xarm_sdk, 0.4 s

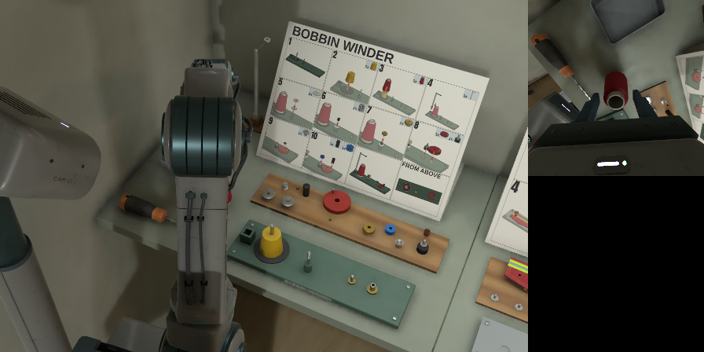R 448 125 97, 0 0 -100, 85 -52 0, 60. Base. Camera -419 -249 1046, 66 21 -72, 31 -95 1
arm.set_servo_cartesian([448.3, 125.4, 97.0, -179.9, -0.1, 58.6])
arm.set_gripper_position(467)
base.move(0.0, 0.0, 0.0)

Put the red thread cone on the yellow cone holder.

arm.set_servo_cartesian([448.5, 125.9, 96.5, -179.9, -0.1, 58.6])
arm.set_gripper_position(282)
base.move(-0.2, 0.0, 0.0)
